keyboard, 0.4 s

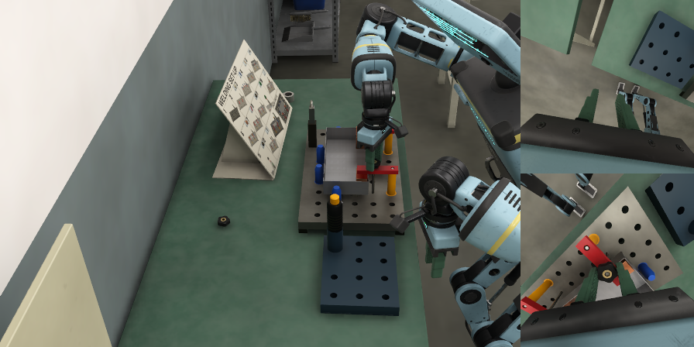R 231 1022 1425, 0 100 -1, -58 -1 -82, 33. L 278 929 935, -1 100 0, -6 0 100, 31. Base. Camera 1165, -4 59 81, 100 7 0

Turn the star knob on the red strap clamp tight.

R> a1 e35 z10
